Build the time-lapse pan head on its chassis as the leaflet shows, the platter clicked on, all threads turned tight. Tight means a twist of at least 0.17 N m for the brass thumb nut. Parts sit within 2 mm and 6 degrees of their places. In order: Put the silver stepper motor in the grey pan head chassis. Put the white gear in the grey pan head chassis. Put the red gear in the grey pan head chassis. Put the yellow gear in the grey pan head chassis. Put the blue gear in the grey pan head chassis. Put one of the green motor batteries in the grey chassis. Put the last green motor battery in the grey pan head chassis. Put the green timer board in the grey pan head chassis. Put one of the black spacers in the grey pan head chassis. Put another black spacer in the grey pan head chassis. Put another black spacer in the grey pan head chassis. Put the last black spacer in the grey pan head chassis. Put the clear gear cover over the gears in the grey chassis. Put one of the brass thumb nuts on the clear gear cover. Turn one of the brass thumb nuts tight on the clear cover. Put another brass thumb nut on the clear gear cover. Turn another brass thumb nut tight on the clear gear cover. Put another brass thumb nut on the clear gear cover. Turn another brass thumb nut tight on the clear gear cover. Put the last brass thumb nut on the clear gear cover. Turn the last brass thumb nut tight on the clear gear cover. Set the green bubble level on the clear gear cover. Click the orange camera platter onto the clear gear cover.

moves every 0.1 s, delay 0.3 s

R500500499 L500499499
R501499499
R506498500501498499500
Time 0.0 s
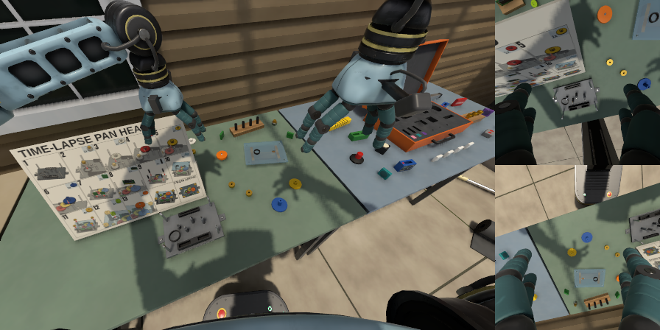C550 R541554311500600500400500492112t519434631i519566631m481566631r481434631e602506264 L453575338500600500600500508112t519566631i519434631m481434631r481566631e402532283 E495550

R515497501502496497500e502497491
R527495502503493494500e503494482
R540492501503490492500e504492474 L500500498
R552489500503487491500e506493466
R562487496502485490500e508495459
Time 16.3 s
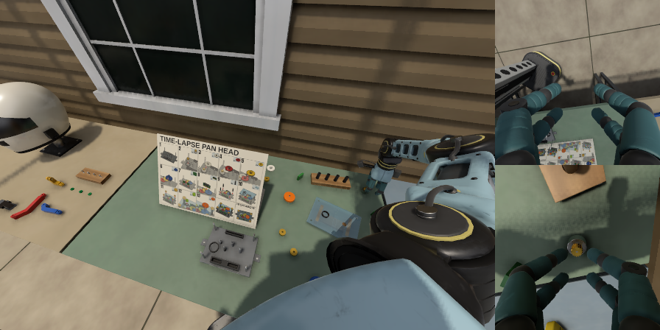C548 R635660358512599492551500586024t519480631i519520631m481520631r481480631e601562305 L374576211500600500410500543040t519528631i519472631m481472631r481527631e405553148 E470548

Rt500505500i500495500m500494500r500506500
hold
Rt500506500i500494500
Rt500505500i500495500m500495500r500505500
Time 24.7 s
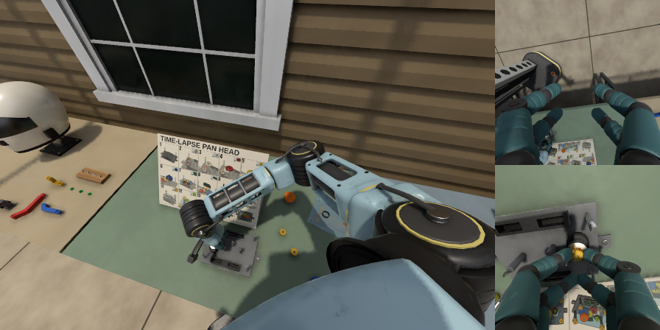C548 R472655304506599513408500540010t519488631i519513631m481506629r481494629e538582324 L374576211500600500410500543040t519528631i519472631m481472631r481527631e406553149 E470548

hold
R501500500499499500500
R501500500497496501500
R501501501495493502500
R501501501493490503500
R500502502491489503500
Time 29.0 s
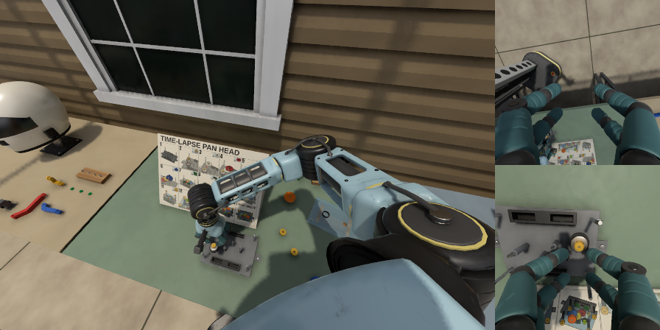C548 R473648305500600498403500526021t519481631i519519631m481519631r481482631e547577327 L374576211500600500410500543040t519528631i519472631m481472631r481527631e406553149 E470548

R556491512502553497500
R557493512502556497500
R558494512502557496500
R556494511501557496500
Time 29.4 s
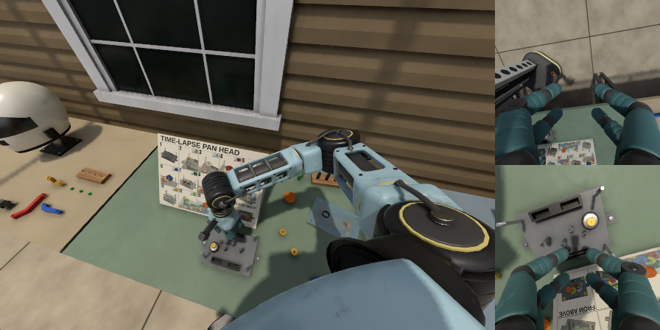C548 R487641309500600501424500565021t519481631i519519631m481519631r481481631e562574327 L374576211500600500410500543040t519528631i519472631m481472631r481527631e406553149 E470548

R555495511501557496500
R553495511500557496500
R552495511500556496500
R550494511499556496500
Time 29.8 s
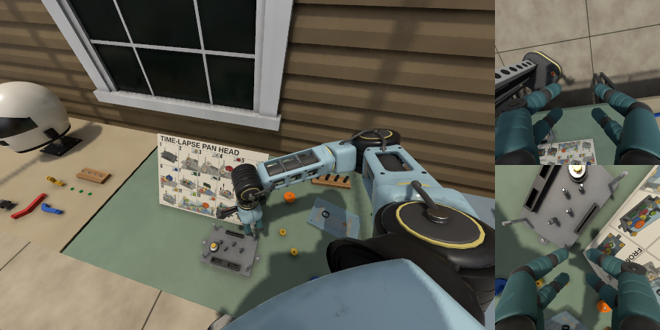C548 R505639312504600500480500598021t519481631i519519631m481519631r481481631e580570321 L374576211500600500410500543040t519528631i519472631m481472631r481527631e405553149 E470548

R549494512499556496500
R547493513498556496500
R546494514498556497500
R541495517497556497500
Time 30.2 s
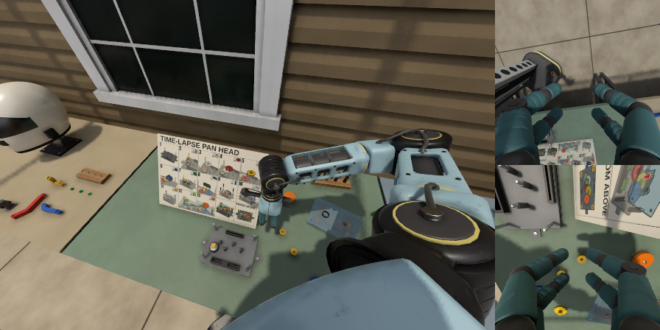C548 R522637316506600496544501590021t519481631i519519631m481519631r481481631e594564312 L374576211500600500410500543040t519528631i519472631m481472631r481527631e405553149 E470548

R534497522497556498500
R522500529497556498500
R512504535497556499500
R500507543497556499500
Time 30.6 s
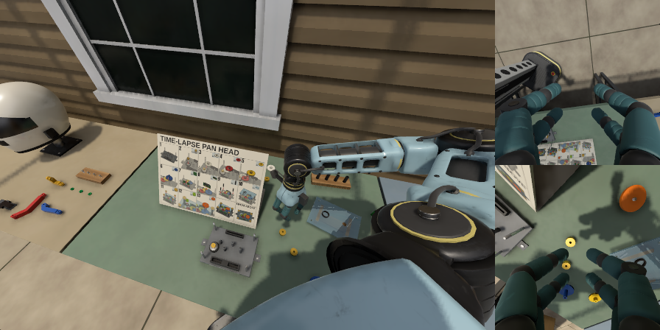C548 R537635321504599489590501544021t519481631i519519631m481519631r481481631e603556303 L374576211500600500410500543040t519528631i519472631m481472631r481527631e405553149 E470548

R491510549497556500500
R485511554498556500500
R483512556498556501500
R483512557499556501500e478514521
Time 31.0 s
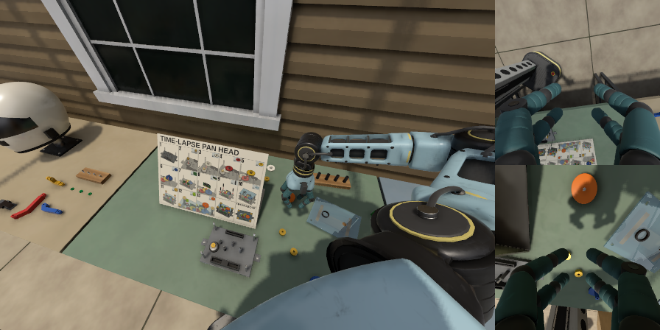C548 R540637334496599484598500480021t519481631i519519631m481519631r481481631e602557305 L374576211500600500410500543040t519528631i519472631m481472631r481527631e405553149 E470548

R484512558499556502500e477513520
R485512558500556502500e477513518
R487513559500556502500e476513517
R488513559501557503500e474512518
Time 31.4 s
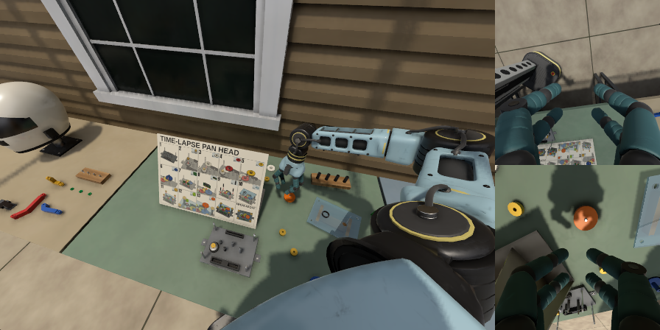C548 R535641352485598486565499424021t519481631i519519631m481519631r481481631e595563312 L374576211500600500410500543040t519528631i519472631m481472631r481527631e405553148 E470548

R489513559502557503500e472511518
R490512559502556502500e470514515
R491512557502554502500e467514515
R492510551503549502500
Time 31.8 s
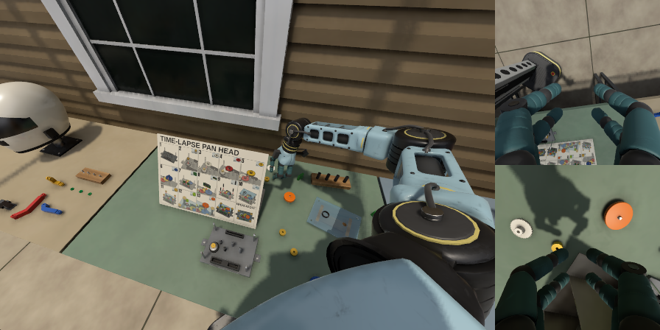C548 R530645373477597497505498400021t519481631i519519631m481519631r481481631e586567318 L374576211500600500410500543040t519528631i519472631m481472631r481527631e405553148 E470548

R494508543503543501500
R496506532503532501500
R497504521503522500500
R498502512502512500500
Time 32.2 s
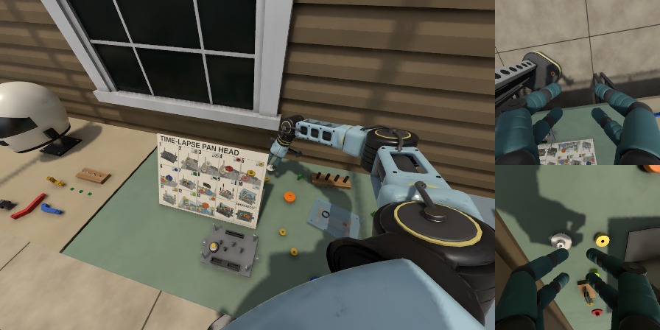C548 R527649392477597512447498415021t519481631i519519631m481519631r481481631e575571323 L374576211500600500410500543040t519528631i519472631m481472631r481527631e405553148 E470548

R499501505
hold
hold
hold
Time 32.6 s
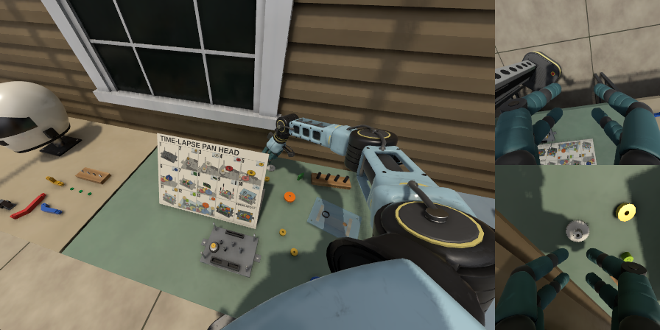C548 R526651399481596519427499431021t519481631i519519631m481519631r481481631e570572324 L374576211500600500410500543040t519528631i519472631m481472631r481527631e405553148 E470548

hold
hold
R500499498
hold
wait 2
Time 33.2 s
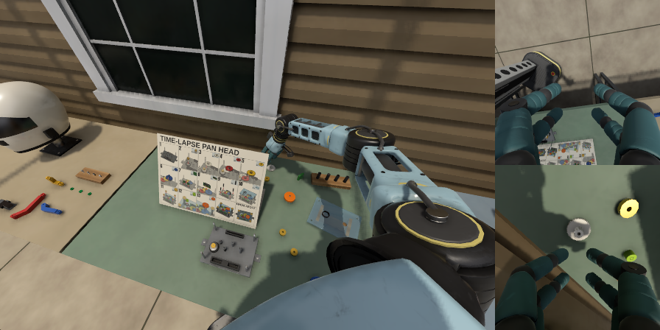C548 R526651399481596520427499432021t519481631i519519631m481519631r481481631e570572324 L374576211500600500410500543040t519528631i519472631m481472631r481527631e405553148 E470548

R501506499
R502514498
R502523497
R502528496
R502525497
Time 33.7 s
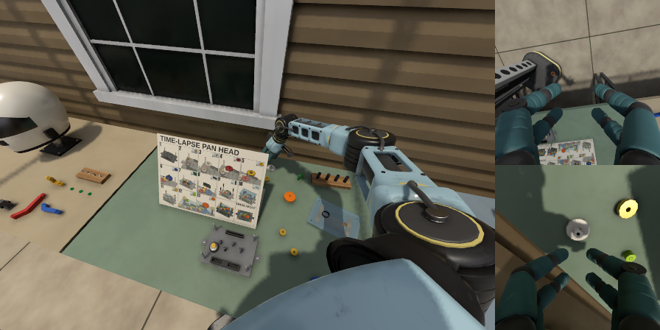C548 R526652399481596520427499432021t519481631i519519631m481519631r481481631e570573324 L374576211500600500410500543040t519528631i519472631m481472631r481527631e405553148 E470548

R501518498
R501509499501501499500
hold
hold
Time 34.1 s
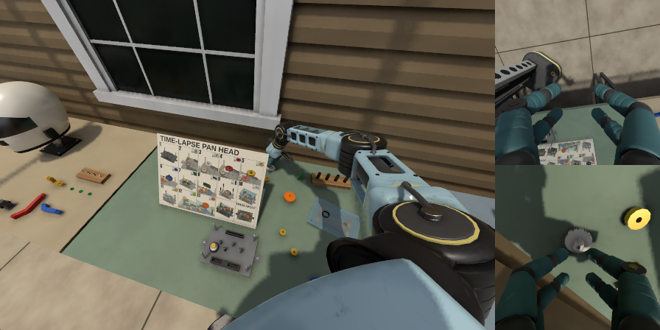C548 R527660398481596519427499432021t519481631i519519631m481519631r481481631e567577324 L374576211500600500410500543040t519528631i519472631m481472631r481527631e405553148 E470548

Rt500505500i500495500m500495500r500505500
hold
Rt500505500i500495500r500505500
Rt500504500i500495500m500495500r500505500
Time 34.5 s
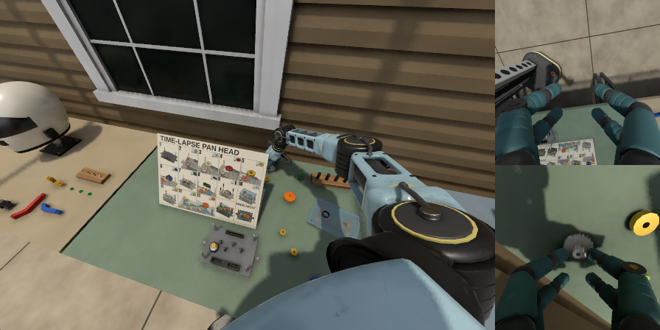C548 R527662398482596520426500432021t519481631i519519631m481519631r481481631e567577324 L374576211500600500410500543040t519528631i519472631m481472631r481527631e405553148 E470548

Rt500503499i500496498m500496498r500505498
Rt500505498i500492497m500492497r500508497
hold
Rt500505498i500492497m500494498r500506498
